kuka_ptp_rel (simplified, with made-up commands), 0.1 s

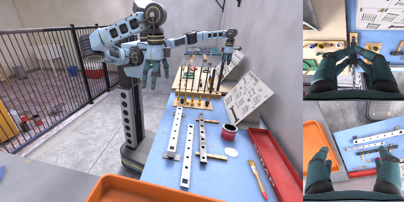R joints 11 109 11 99 113 -109 -78, 365 -458 418, 0 0 -100, 0 100 0, 112, tips 19 -66 131, 19 66 131, -19 66 131, -19 -66 131. L joints 108 43 -103 56 -79 96 -65, 583 366 310, 0 0 -100, 21 -98 0, 0, tips 19 7 128, 19 -4 127, -19 -15 131, -19 15 131. Torso joints 684. Base. Camera 606 -953 618, -42 78 -47, 89 46 -3

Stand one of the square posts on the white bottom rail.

R: PTP_REL {A1 0.06, A2 -0.20, A3 -0.17, A4 0.07, A5 -0.22, A6 0.09, A7 -0.03}
R: SET_thumb({thumb_x 0.0, thumb_y 2.0, thumb_z 0.0})
R: SET_index({index_x 0.0, index_y -2.0, index_z 0.0})
R: SET_middle({middle_x 0.0, middle_y -2.0, middle_z 0.0})
R: SET_ring({ring_x 0.0, ring_y 2.0, ring_z 0.0})
L: PTP_REL {A1 0.20, A2 0.09, A3 0.03, A4 0.11, A5 0.01, A6 0.20, A7 0.03}
